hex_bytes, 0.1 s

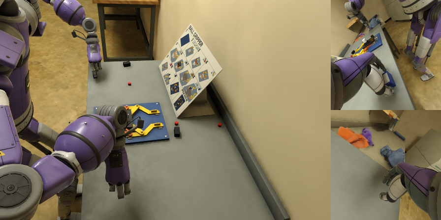R -68 646 316, -1 100 0, 22 0 -98, 28, tips 15 25 124, 24 68 125, 6 69 125, -10 40 66. L -306 701 961, 0 100 0, -33 0 94, 35, tips 15 -12 124, 15 -81 125, 6 -44 74, -10 -40 66. Base. Camera 1575, 7 70 71, 100 -10 0

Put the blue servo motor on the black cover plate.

800800800800800800B47800800800800800800800800800800800800800800800800800800A1B800800800800800800800800800800800800800800800
